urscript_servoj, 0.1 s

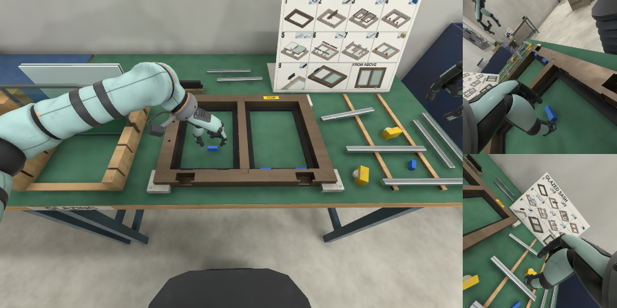R joints 49 130 -34 122 121 -53 42, 442 -401 199, 1 0 -100, 100 0 1, 25, tips 12 13 105, 13 65 105, 6 37 62. L joints 77 49 -59 100 118 -73 -11, 492 39 30, 0 0 -100, 2 100 0, 27, tips 13 -12 105, 12 -67 105, 5 -37 62. Torso joints 177. Base. Camera 183 -3 431, 56 -2 -83, -3 -100 0
servoj([0.8609, 2.2607, -0.5873, 2.1262, 2.1180, -0.9228, 0.7249]) # right
rq_move(175) # right
set_thumb([0.012, 0.013, 0.105]) # right
set_index([0.013, 0.065, 0.105]) # right
set_middle([0.006, 0.037, 0.062]) # right
servoj([1.3526, 0.8616, -1.0279, 1.7457, 2.0572, -1.2734, -0.1855]) # left
rq_move(170) # left
set_thumb([0.013, -0.012, 0.105]) # left
set_index([0.012, -0.067, 0.105]) # left
set_middle([0.005, -0.037, 0.062]) # left
set_torso([0.177])
set_base([0.000, 0.000, 0.0000])

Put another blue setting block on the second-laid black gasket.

set_middle([0.006, 0.037, 0.061]) # right
servoj([1.3290, 0.8549, -1.0313, 1.7467, 2.0215, -1.2546, -0.2000]) # left
rq_move(172) # left
set_thumb([0.013, -0.014, 0.105]) # left
set_index([0.012, -0.065, 0.105]) # left
set_base([0.000, 0.000, 0.0001])
